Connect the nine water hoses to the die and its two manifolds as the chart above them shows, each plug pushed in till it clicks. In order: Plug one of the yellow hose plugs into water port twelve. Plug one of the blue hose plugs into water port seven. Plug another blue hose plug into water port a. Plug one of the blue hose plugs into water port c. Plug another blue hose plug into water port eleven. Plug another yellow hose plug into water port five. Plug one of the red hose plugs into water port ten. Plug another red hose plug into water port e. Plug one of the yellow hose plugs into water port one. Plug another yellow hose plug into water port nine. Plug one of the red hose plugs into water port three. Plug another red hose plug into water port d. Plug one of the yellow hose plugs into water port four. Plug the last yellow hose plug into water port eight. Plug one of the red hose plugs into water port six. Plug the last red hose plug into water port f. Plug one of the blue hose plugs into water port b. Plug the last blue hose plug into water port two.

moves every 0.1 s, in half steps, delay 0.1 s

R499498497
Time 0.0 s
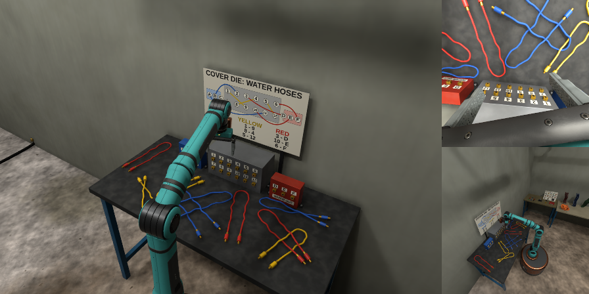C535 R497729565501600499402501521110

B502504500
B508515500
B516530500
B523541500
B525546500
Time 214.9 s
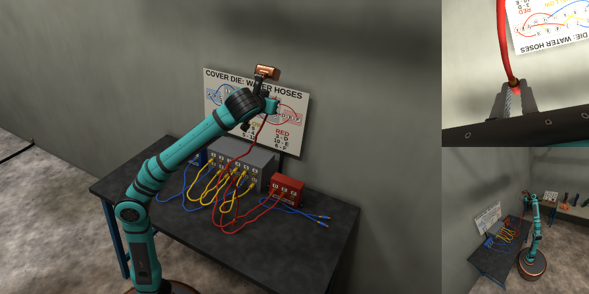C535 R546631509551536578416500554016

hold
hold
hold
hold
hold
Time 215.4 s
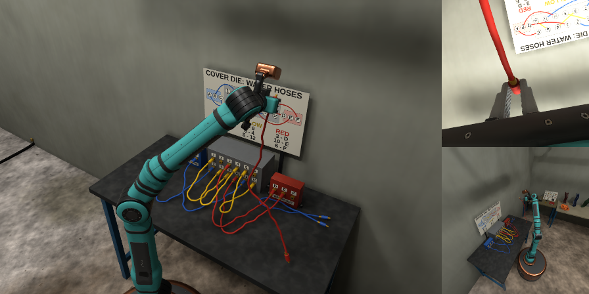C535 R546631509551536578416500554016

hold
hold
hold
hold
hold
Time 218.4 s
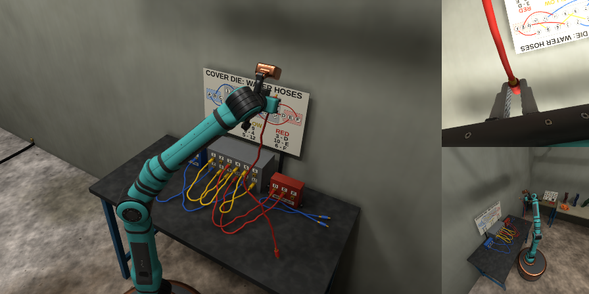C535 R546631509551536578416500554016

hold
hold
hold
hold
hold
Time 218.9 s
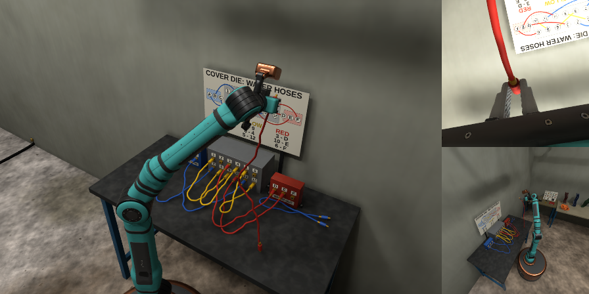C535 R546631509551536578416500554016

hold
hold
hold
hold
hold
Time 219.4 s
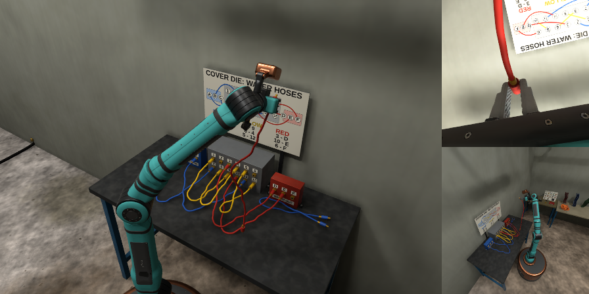C535 R546631509551536578416500554016

hold
hold
hold
hold
hold
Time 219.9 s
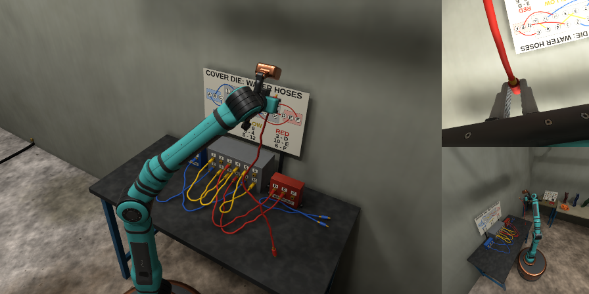C535 R546631509551536578416500554016

hold
hold
hold
hold
hold
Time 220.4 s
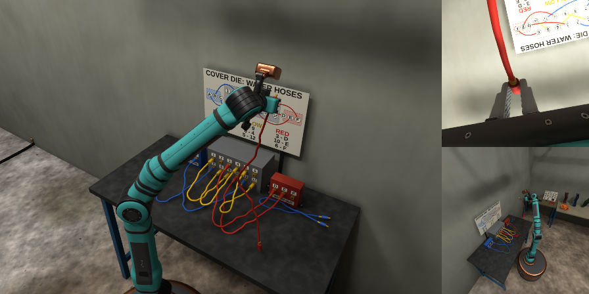C535 R546631509551536578416500554016

hold
hold
hold
hold
hold
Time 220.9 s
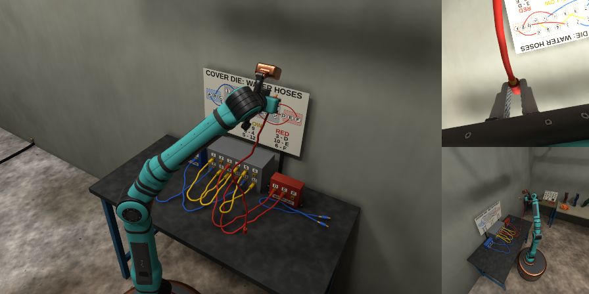C535 R546631509551536578416500554016

hold
hold
hold
hold
hold
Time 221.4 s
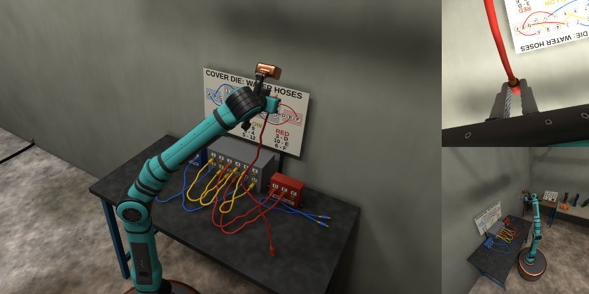C535 R546631509551536578416500554016

R494526508495500504500
R492558522489500505500
R489590536484500509500
R487606544480500511500
R486620549479500512500
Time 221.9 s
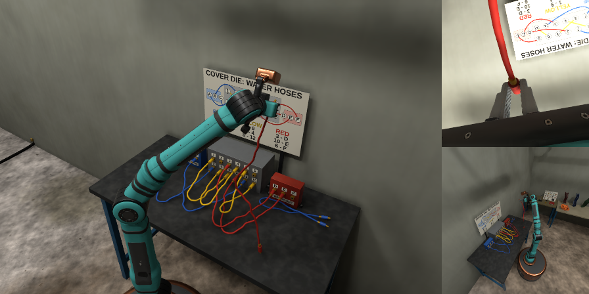C535 R545639512550541577416501554016

R486626551478500514500
R486628551478500514500
R485628553479500512500
R487628554482500512500
R485628557482500512500
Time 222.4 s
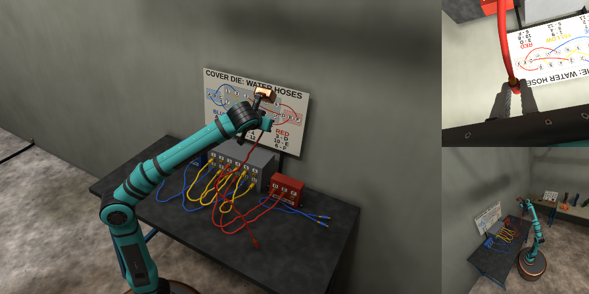C535 R543669525545558568416501554016

R483628556485500511500
R483628556487500508500
R483626554488500506500
R484626555488500506500
R486626556488500506500
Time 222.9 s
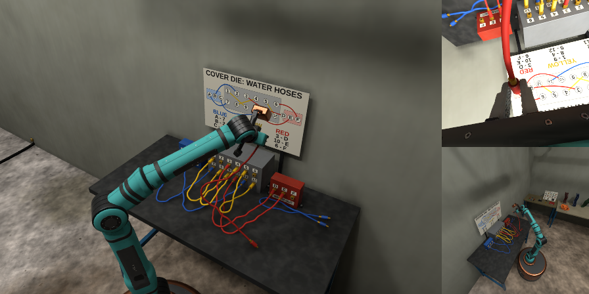C535 R541694536541566562416501554016

R485626557490500508500
R485626557490500508500
R486626556490500508500
R486626556488500506500
R485626557488500506500
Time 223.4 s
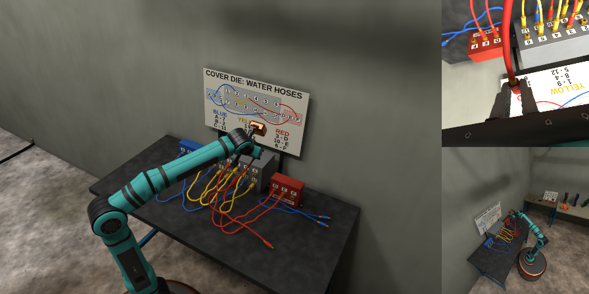C535 R538722549538573557416501555016

R483624556488498506500
R483624556490500508500
R484620555490500508500
R484616555490500508500
R489608548
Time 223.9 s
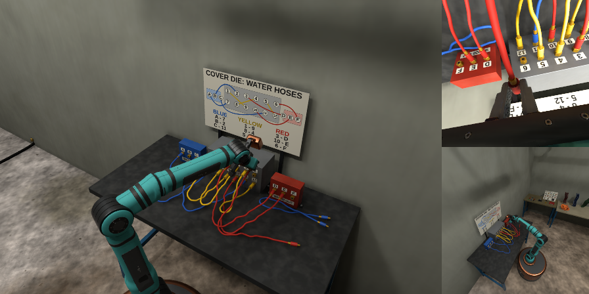C535 R535749562534579550416501555016

R493598539495500504500
R500582529496500502500
R502568521
R504552515
R504538508
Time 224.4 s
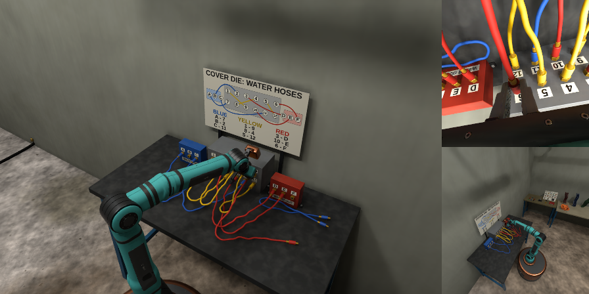C535 R534770570532583547416501554016

R502522504
hold
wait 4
R498496499
R498494499
hold
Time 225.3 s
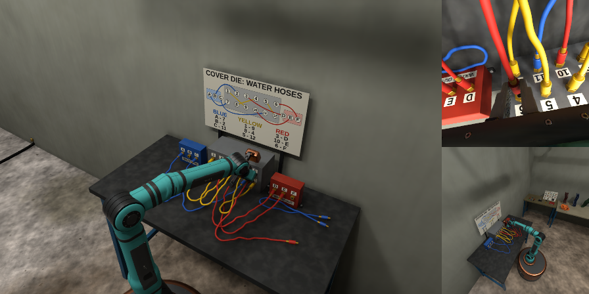C535 R535776572532583547416501554016

hold
hold
hold
hold
R500498500
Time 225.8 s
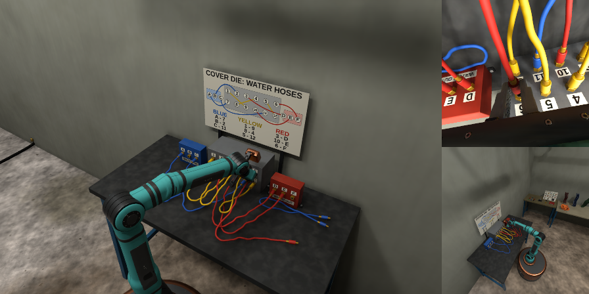C535 R535775572532583547416501554016

R502498504
R504498508
R505496511
R505496511
R505496511
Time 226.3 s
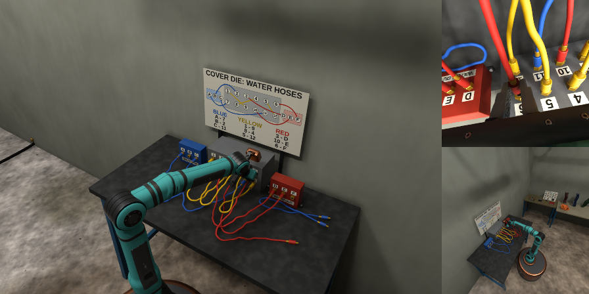C535 R536775573532583547416501554016

R506498512
R506498512
R506498512
R506498512
R506498512
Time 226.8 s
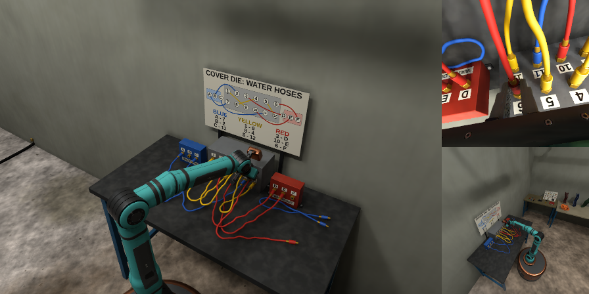C535 R538775575531583547416501554016

R506498512
R507498515
hold
hold
hold
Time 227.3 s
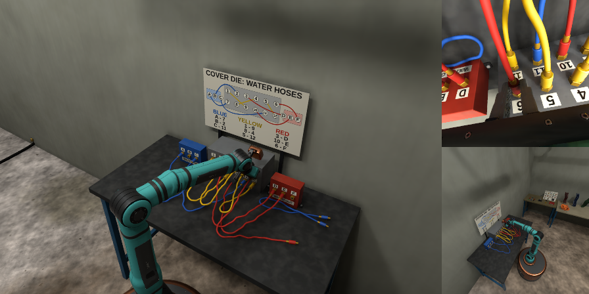C535 R539775577531583546416501555016

R501498503
R500498500503498499519
R498498499
hold
hold
R496494495
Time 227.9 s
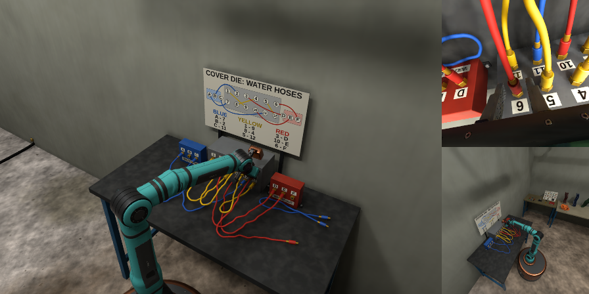C535 R539775578531583547416501554035

R492478490
R491460477500504500500
R503448446501516498500
R520452412501530498500
R546474381500548500500
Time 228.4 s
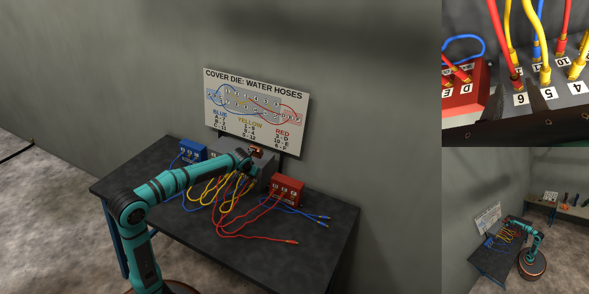C535 R538771574532583546417501556035

R562500361500558500500
R572522353498564499500
R573534349498566499500
R570538349498566499500
R570542349498566499500
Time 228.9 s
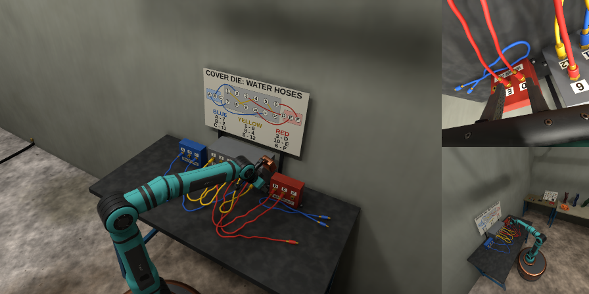C535 R551770546548582531445500584035

R568542348498566499500
R568540345498566499500
R568534345498566499500
R564532350497564498500
R555536370496556499500
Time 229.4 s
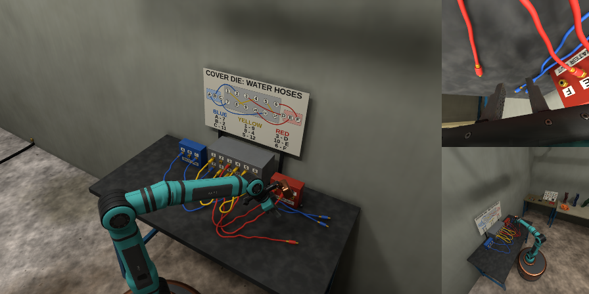C535 R566779513556583506490499600035

R544542397496546499500
R528546434497530501500
R513542467
R502528487
R498514496
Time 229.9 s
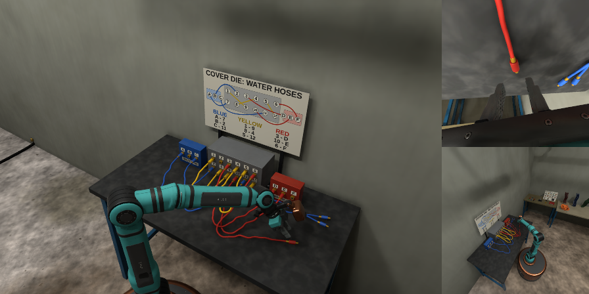C535 R574788494555583488520501598035

hold
hold
hold
R507510500
R519522501
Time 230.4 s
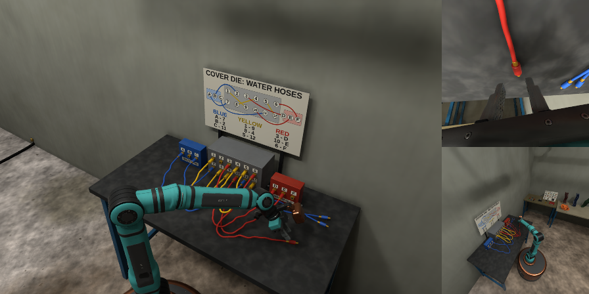C535 R574790493555583487520501598035

R526536501
R526542501
R517540500501502498500
R510536500
R501528498
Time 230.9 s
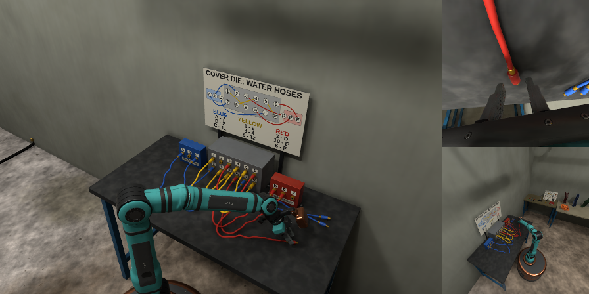C535 R579798494555583487521501598035

R499522497
R497514498
hold
R498500499
R498498499500500500464
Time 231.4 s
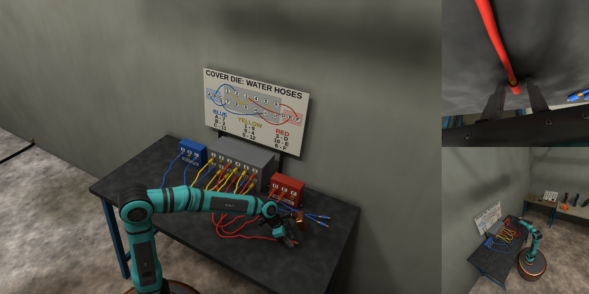C535 R580802494555582487521501598035

hold
hold
hold
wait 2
R498476499
R498456503500496500500
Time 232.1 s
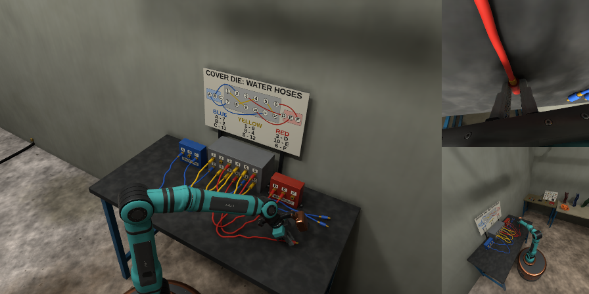C535 R580802494555582487521501598016

R499434516500484500500
R499426533500468500500
R501432554501454498500
R500448568501444498500
R500460578501438498500
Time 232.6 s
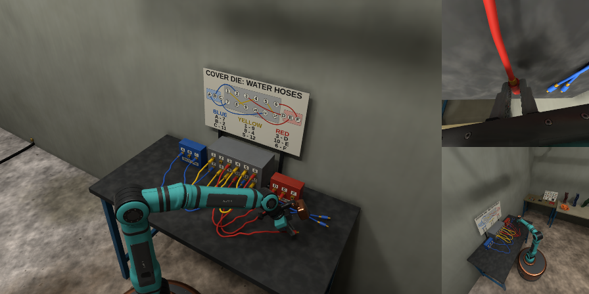C535 R580790500557582498503501600016

R499466582501434498500
R500468585502434501500
R498468588502434501500
R498468588502434501500
R496464587503434499500
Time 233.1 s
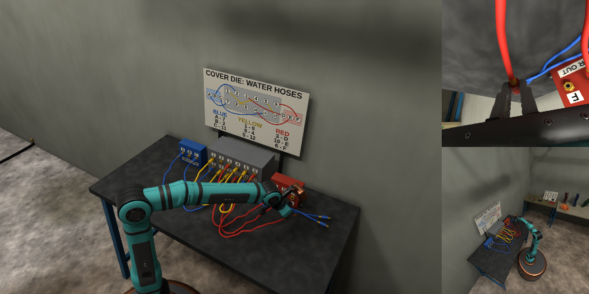C535 R580783520550583526452502588016

R495464581503436499500
R497468575503438499500
R497484568503444499500
R500506560502454501500
R503530546502470501500
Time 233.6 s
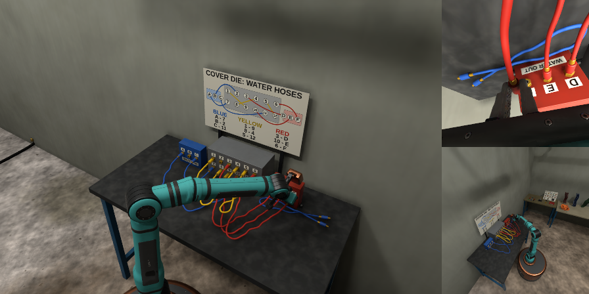C535 R580778536537582544422502563016

R506544531500484500500
R505546518
R505536511
R502522504
hold
